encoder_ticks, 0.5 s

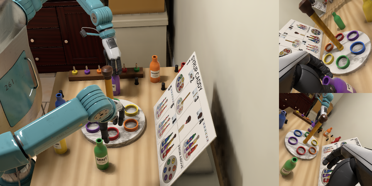R joints 92 43 -76 89 110 -72 -40, 510 -145 247, 0 0 -100, 11 99 0, 59, tips 15 10 124, 21 84 125, 4 84 125. L joints 107 87 -120 128 84 -38 -10, 377 297 119, 0 0 -100, -67 74 0, 13, tips 15 -32 124, 25 -59 126, 6 -61 125. Torso joints 325. Base. Camera 789 -874 1026, -20 74 -64, 97 23 -4
3094,2537,1182,3060,3295,1234,1595,59,15,10,124,21,84,125,4,84,125,3263,3042,680,3499,3004,1621,1939,13,15,-32,124,25,-59,126,6,-61,125,325,0,0,2048

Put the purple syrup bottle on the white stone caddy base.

3094,2537,1182,3060,3296,1234,1594,60,15,10,124,21,84,125,4,84,125,3276,3049,698,3507,3020,1595,1939,0,18,-48,119,22,-50,123,5,-53,122,325,0,0,2048
